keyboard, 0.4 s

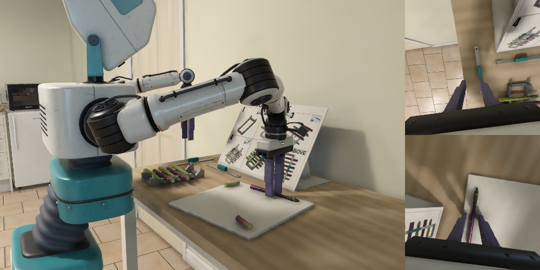R 218 353 999, 0 100 0, -72 0 -69, 36. L -65 265 1449, -1 100 0, 55 1 -83, 39. Base. Camera 376, 0 18 98, 100 0 0

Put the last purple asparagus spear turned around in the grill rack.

R> w1 x6
